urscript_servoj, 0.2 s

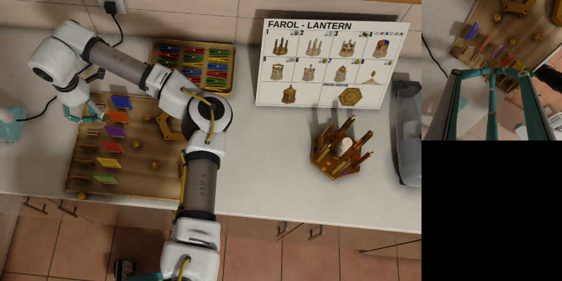R joints 81 20 -75 78 -102 100 62, 564 3 1062, 1 0 -100, -99 11 -1, 0, tips 0 -8 199, 4 4 198, -4 4 198. Torso joints 465. Base. Camera 63 -264 2041, 36 -6 -93, -16 -99 0
servoj([1.4117, 0.3510, -1.3064, 1.3627, -1.7763, 1.7387, 1.0855])
rq_move(255)
set_thumb([0.000, -0.008, 0.199])
set_index([0.004, 0.004, 0.198])
set_middle([-0.004, 0.004, 0.198])
set_torso([0.465])
set_base([0.000, 0.000, 0.0000])

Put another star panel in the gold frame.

servoj([1.4083, 0.5117, -1.2954, 1.5113, -1.7311, 1.7554, 0.8676])
rq_move(246)
set_thumb([0.000, 0.005, 0.194])
set_index([-0.011, -0.006, 0.191])
set_middle([0.009, -0.006, 0.191])
set_base([0.000, 0.000, 0.0002])
